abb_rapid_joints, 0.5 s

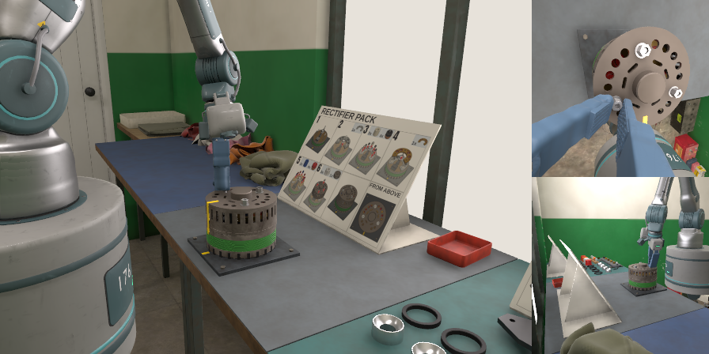R joints -46 29 126 -18 38 -121, 327 241 136, 1 -27 -96, 5 -96 27, 12. Torso joints 255. Camera 327 -632 399, 10 96 -27, 99 -11 0
MoveAbsJ [-46.2,28.6,126.3,-18.4,37.5,-120.9], vmax, fine, tool0;
g_MoveTo 11.6;
Set_torso [255.1];

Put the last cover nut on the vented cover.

MoveAbsJ [-44.2,29.8,124.1,-11.7,40.6,-110.6], vmax, fine, tool0;
g_MoveTo 8.7;
